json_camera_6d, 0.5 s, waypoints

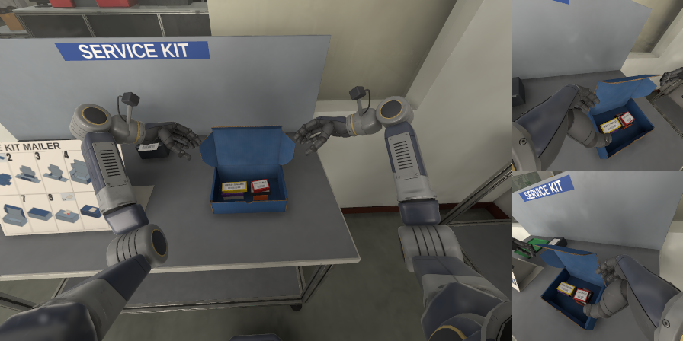R 144 -82 622, -72 62 31, -22 -62 75, 66, tips 15 6 125, 21 88 126, 4 87 125, -12 87 121, -27 89 109. L -192 -67 609, 74 57 37, -10 63 -77, 65, tips 15 -7 125, 21 -87 126, 4 -86 125, -12 -87 121, -26 -85 110. Base. Camera 1475, 0 -71 -71
{"right": {"position": [0.144, -0.082, 0.622], "rotation": [-0.664, -0.470, -0.582, -0.215, -0.625, 0.750], "gripper": 0.066, "thumb": [0.015, 0.006, 0.125], "index": [0.021, 0.088, 0.126], "middle": [0.004, 0.087, 0.125], "ring": [-0.012, 0.087, 0.121], "little": [-0.027, 0.089, 0.109]}, "left": {"position": [-0.192, -0.067, 0.609], "rotation": [0.668, -0.527, -0.525, -0.102, 0.634, -0.767], "gripper": 0.065, "thumb": [0.015, -0.007, 0.125], "index": [0.021, -0.087, 0.126], "middle": [0.004, -0.086, 0.125], "ring": [-0.012, -0.087, 0.121], "little": [-0.026, -0.085, 0.110]}, "base": [0.000, 0.000, 0.000]}

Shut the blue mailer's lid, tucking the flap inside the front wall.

{"right": {"position": [0.150, -0.111, 0.653], "rotation": [-0.727, -0.143, -0.672, -0.421, -0.680, 0.600], "gripper": 0.054, "thumb": [0.015, 0.016, 0.124], "index": [0.021, 0.082, 0.125], "middle": [0.004, 0.082, 0.125], "ring": [-0.012, 0.081, 0.121], "little": [-0.027, 0.083, 0.109]}, "left": {"position": [-0.203, -0.096, 0.639], "rotation": [0.763, -0.201, -0.614, -0.317, 0.712, -0.627], "gripper": 0.055, "thumb": [0.015, -0.012, 0.125], "index": [0.021, -0.083, 0.126], "middle": [0.004, -0.082, 0.125], "ring": [-0.012, -0.082, 0.121], "little": [-0.027, -0.085, 0.110]}, "base": [0.000, 0.000, 0.000]}
